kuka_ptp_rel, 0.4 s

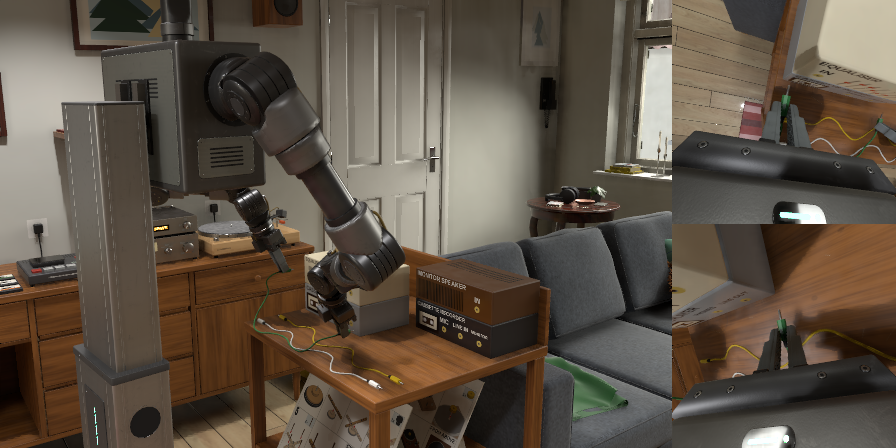R joints 30 16 -80 83 -13 -51 107, 458 -8 39, 44 27 -86, -11 -93 -35, 10. L joints 22 44 -40 102 -57 -45 100, 491 298 140, 39 -15 -91, -10 -99 12, 11. Torso joints 935. Base. Camera -582 -1259 645, 62 76 -20, 77 -64 -1

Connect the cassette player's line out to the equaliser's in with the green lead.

R: PTP_REL {A1 0.41, A2 -4.95, A3 0.77, A4 -5.20, A5 -0.35, A6 0.75, A7 -0.93}
R: GRIP(0.0)
L: PTP_REL {A1 0.30, A2 -3.81, A3 -1.60, A4 -1.21, A5 1.19, A6 -3.17, A7 -0.80}
L: GRIP(0.3)
